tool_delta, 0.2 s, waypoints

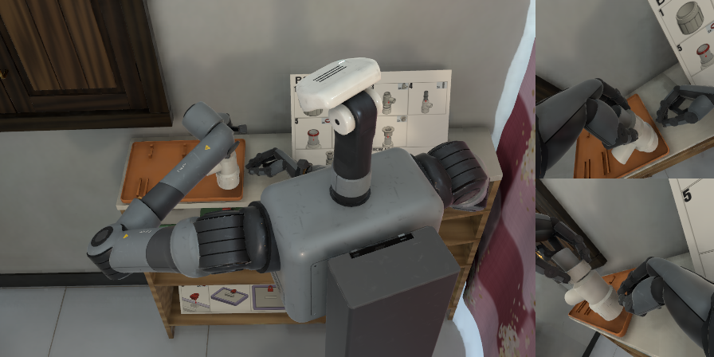R -111 1250 1119, -94 31 -12, -13 -1 99, 0, tips 18 46 121, 24 58 125, 6 51 122, -13 40 66. L -172 1155 1124, 8 100 1, 0 1 -100, 35, tips 18 -19 124, 26 -70 125, 6 -73 125, -14 -43 56. Base. Camera 1325, -4 75 66, 100 6 0

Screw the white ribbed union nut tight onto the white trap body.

R505500473500500500515t499483503i501507500m500514503r500500501 L491489501499506512486t503461487i499519495m500521492r500500500 B500500500
